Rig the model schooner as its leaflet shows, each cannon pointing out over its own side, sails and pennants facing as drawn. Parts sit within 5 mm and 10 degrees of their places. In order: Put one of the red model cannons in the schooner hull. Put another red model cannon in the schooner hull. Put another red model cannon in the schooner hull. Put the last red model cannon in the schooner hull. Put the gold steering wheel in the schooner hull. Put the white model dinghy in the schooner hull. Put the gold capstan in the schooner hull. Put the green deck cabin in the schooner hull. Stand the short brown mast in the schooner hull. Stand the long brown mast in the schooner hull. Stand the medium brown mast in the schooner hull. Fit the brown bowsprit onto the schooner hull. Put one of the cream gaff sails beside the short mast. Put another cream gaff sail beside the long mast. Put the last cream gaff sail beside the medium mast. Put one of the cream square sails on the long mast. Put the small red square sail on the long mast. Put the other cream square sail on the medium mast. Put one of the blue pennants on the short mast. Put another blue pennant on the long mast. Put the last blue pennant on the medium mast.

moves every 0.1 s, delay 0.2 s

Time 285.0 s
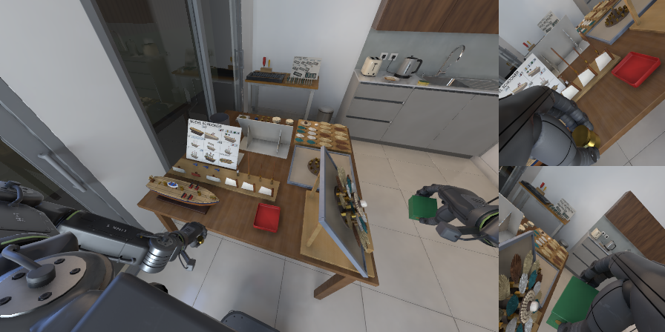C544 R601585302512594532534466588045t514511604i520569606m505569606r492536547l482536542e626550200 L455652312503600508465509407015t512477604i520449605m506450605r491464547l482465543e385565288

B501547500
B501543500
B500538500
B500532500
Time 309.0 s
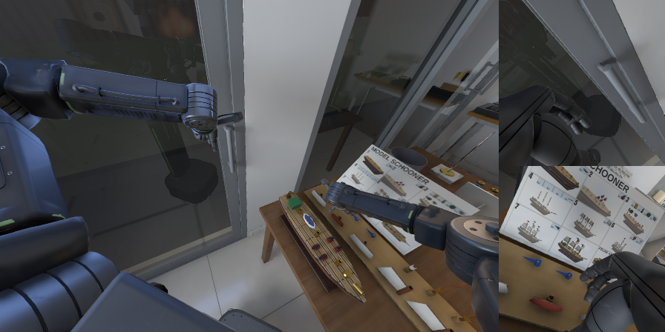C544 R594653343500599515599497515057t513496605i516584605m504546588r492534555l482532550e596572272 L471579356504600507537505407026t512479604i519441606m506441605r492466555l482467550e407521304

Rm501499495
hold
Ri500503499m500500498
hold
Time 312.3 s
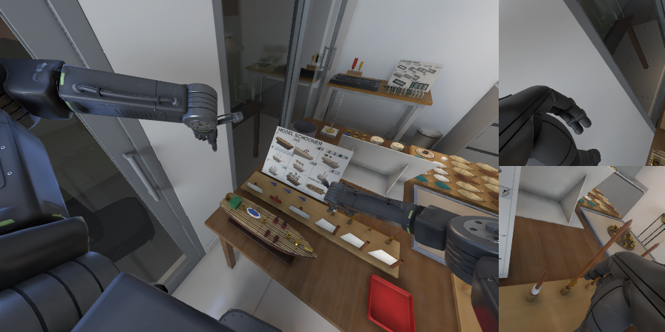C544 R594653343500599515599497515061t513489603i513588604m505537562r492534555l482532550e596572272 L471579356504600507537505407026t512479604i519441606m506441605r492466555l482467550e407521304

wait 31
R510498494499501500500t500508501i500496501
R520496490498503499500t500512498i500491498
R535492484497505499500t500514492i500488492
R545488480496507499500t500513487i500490489
R552485478495509499500t500510489i500491488e519488486
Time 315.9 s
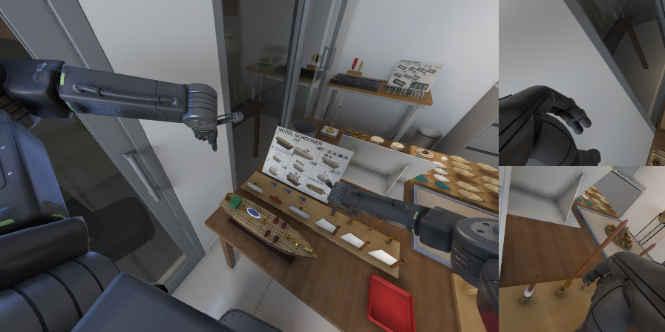C544 R598652341501599514599497513046t513499603i513579605m505537562r492534555l482532550e598572271 L471579356504600507537505407026t512479604i519441606m506441605r492466555l482467550e407521304

R555483479495509498500t501511494i501490494
R556483481494510498500t501511498i501490497
R556483483494510498500t500505499i500494499
R552487484494510498500i501495500
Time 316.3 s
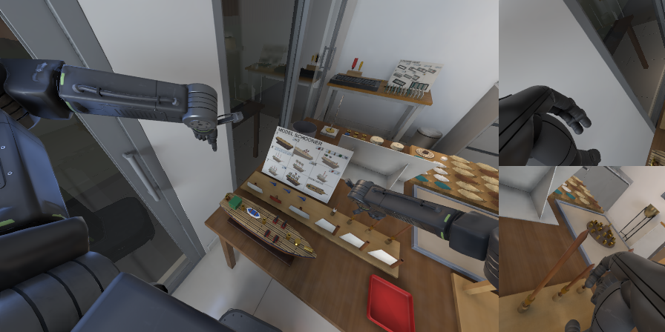C544 R616647334504600508600496504025t513514591i513566592m505537562r492534555l482532550e604568265 L471579356504600507537505407026t512479604i519441606m506441605r492466555l482467550e407521305

R546492486495508498500
R535499488496506498500
R523503492t501502500i500499500
R512503495499502499500t501503501
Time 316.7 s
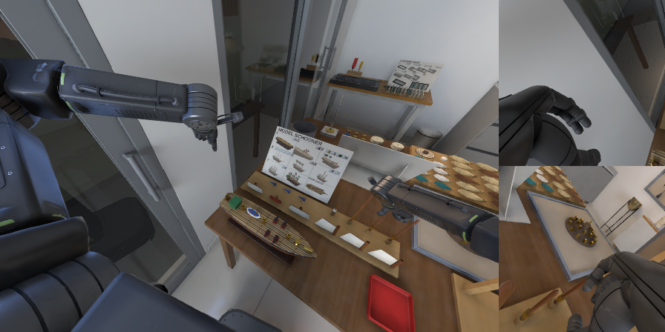C544 R633644329506600501600494493019t513517590i514560592m505537562r492534555l482532550e608567262 L471579356504600507537505407026t512479604i519441606m506441605r492466555l482467550e407521305

Rt500501500i500497499
Rt500501500i500499500
Rt500502499i500497499
Rt500501500i500501500
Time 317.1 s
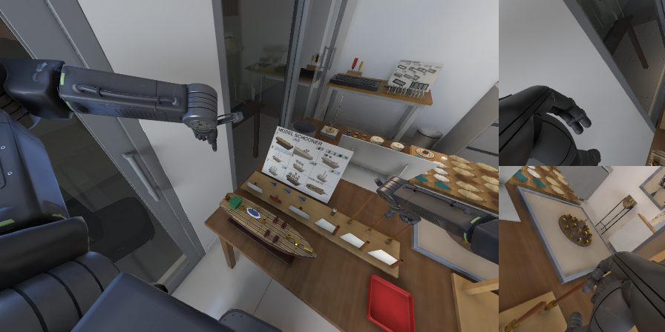C544 R638645328507600499599493491016t514519591i514558591m505537562r492534555l482532550e608568262 L471579356504600507537505407026t512479604i519441606m506441605r492466555l482467550e407521304

hold
R499504503
R498512511
R498520515
R497525514
R498526509
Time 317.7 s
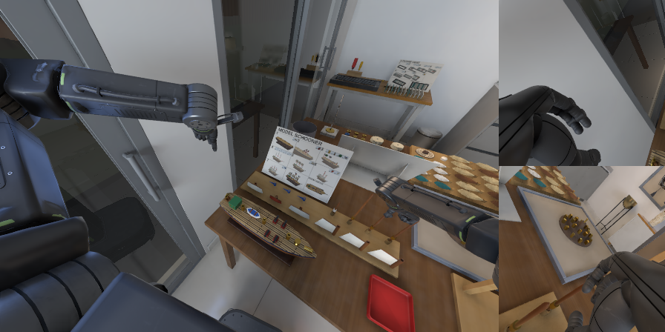C544 R638646329507600499599493491015t514520590i514558591m505537562r492534555l482532550e606570264 L471579356504600508537506407026t512479604i519441606m506441605r492466555l482467550e407521305

R499524504
R499518501501500499500
hold
hold
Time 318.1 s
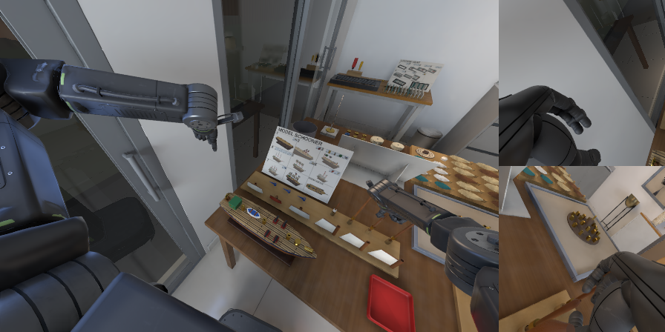C544 R637655333506600499599494490015t514520590i514558591m505537562r492534555l482532550e597578269 L471579356504600507537505407026t512479604i519441606m506441605r492466555l482467550e407521304

hold
hold
R500499499t501505500i500495500
hold
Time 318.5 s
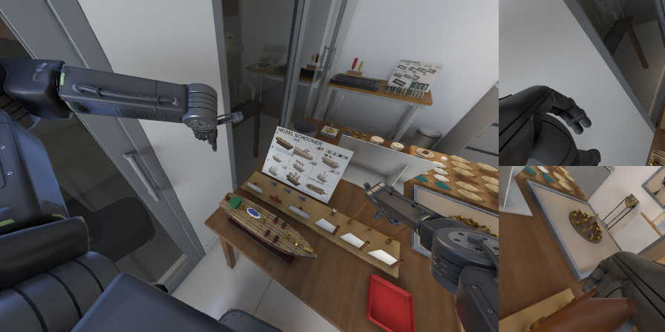C544 R637658334507600499599493490015t514520590i514558591m505537562r492534555l482532550e594580270 L471579356504600507537505407026t512479604i519441606m506441605r492466555l482467550e407521304

R500499499
Rt500502500i500495500
Ri501495500
R500499498t500502500i501495500
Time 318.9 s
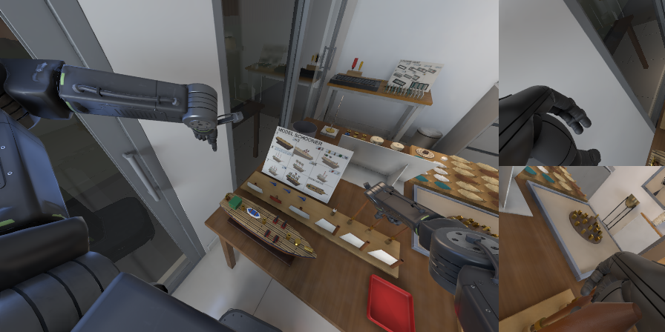C544 R637658334507600499599493491008t515525591i515554591m505537562r492534555l482532550e594580270 L471579356504600507537505407026t512479604i519441606m506441605r492466555l482467550e407521304

Rt500503500i501495500
Rt500503500i500495500
Rt500503500i500495500
Rt500499500i500499500
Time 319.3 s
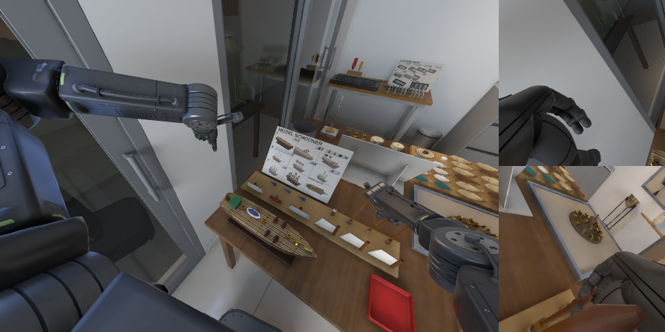C544 R637658334507600499599493491002t515527591i516547592m505537562r492534555l482532550e594580271 L471579356504600507537505407026t512479604i519441606m506441605r492466555l482467550e407521304

Rt500502498i500498498m500500499r500500499l500500499
Rt501504497i501497497m500500497r500500497l500500498
hold
Rt501504499i501496499m500500497l501500498
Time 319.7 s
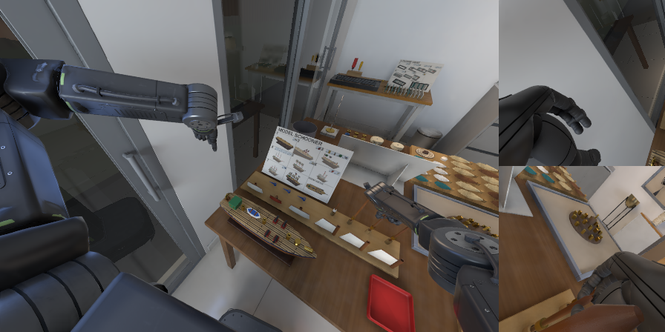C544 R637658334507600499599493490001t514527591i516546592m505537562r492534555l482533550e594580271 L471579356504600507537505407026t512479604i519441606m506441605r492466555l482467550e407521304

R499498497t500504499m500500497r500500498l501501498
Rr500500498
Ri500496498m500500497r500500498l500500498
hold
Rm500500498r500501498l500500498
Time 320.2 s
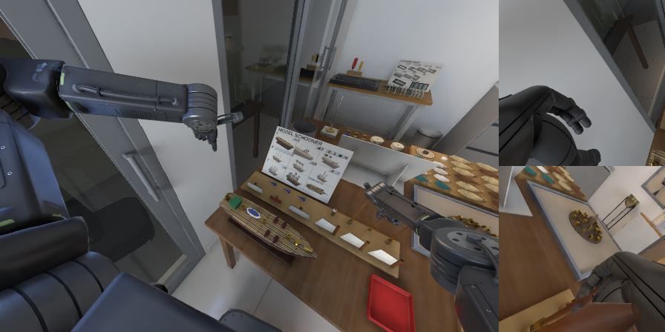C544 R637658334507600499599493490000t515529590i516545592m505537557r492534551l483533546e594580270 L471579356504600507537505407026t512479604i519441606m506441605r492466555l482467550e407521304

hold
hold
R499490498e505490500
R499480498
R499473497
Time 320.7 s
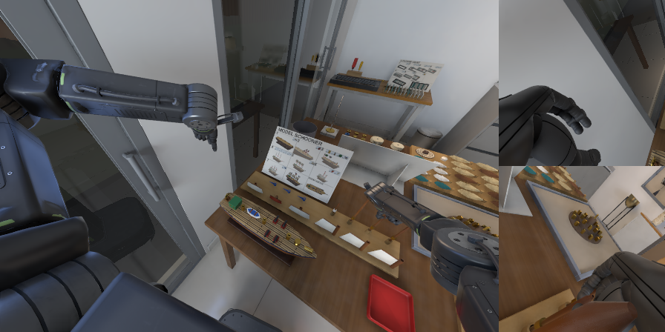C544 R637658334507600499599493490000t514529590i516545592m505537555r492535549l482533544e594580270 L471579356504600507537505407026t512479604i519441606m506441605r492466555l482467550e407521304

R497471497500499500500r500501499l500501500
R488471499500494500500
R475470500500490501500
R460470502500484501500
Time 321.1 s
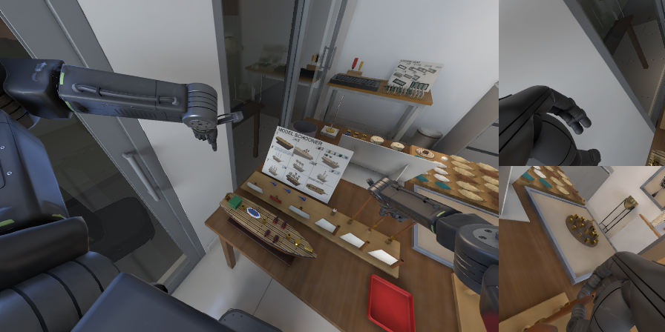C544 R637650334508600500599492491000t514529590i516545592m505537554r492535549l482533544e600573268 L471579356504600507537505407026t512479604i519441606m506441605r492466555l482467550e407521304

R449470503500480501500e512470495
R443471504500478500500e506468499
R442473504499477500500e502471501
R441474504499477501500e499477504
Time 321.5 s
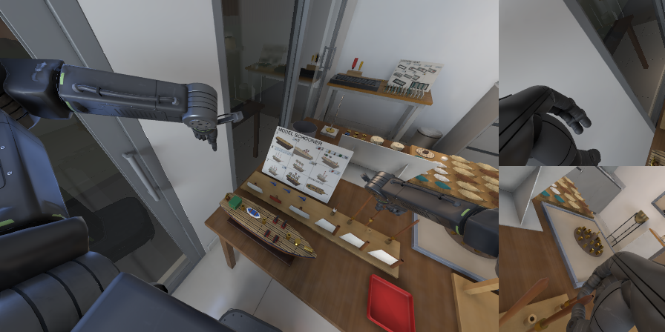C544 R626640335507600501599492507000t514529590i516545592m505537554r492536548l482534544e606564264 L471579356504600507537505407026t512479604i519441606m506441605r492466555l482467550e407521304

R441476505499477501500e498481505
R440476506499477501500e493483508
R439477507500476501500e492485508
R439479507500476501500e488485512
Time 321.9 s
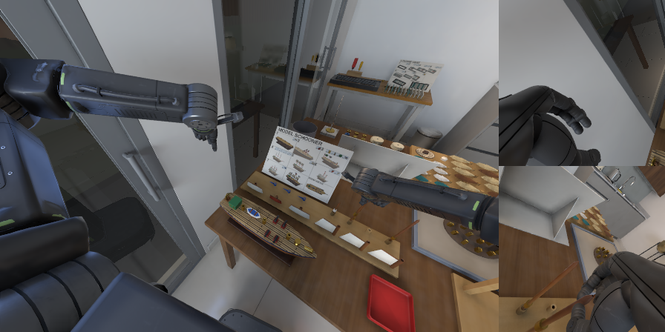C544 R606631337507600503594492533000t514529590i516545592m505537554r492536548l482534544e607555265 L471579356504600507537505407026t512479604i519441606m506441605r492466555l482467550e407521304

R438481507500476501500e483479515
R438482507500476500500e480479517
R438484507500477500500e479484517
R438485506500477500500e479488516
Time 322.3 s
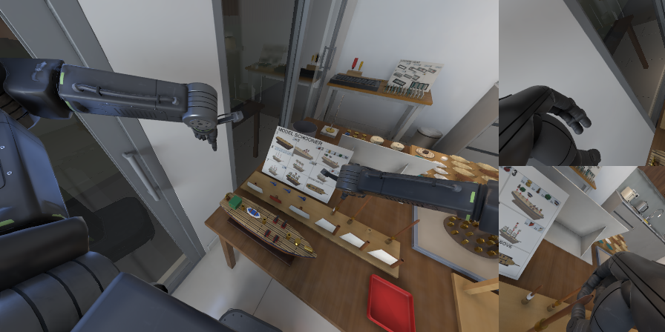C544 R585624340506600505581493558000t514529590i516545592m505537554r492536548l482534544e604548268 L471578356504600507537505407026t512479604i519441606m506441605r492466555l482467550e407520304

R438486505500477501500
R438487506500476501500
R437489507500476501500e476496516
R437491508500477501500e472498518
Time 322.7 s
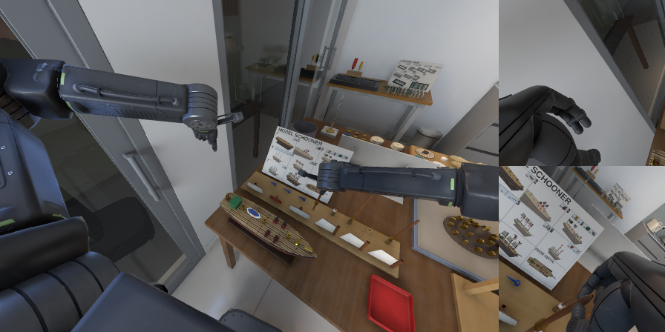C544 R564619342505600506562492578000t514529590i516545592m505537554r492536548l482534544e597543274 L471579356504600507537505407026t512479604i519441606m506441605r492466555l482467550e407521304

R437494509500477500500e473504517
R437496509500477500500
R437498509500476501500
R437500509500477501500
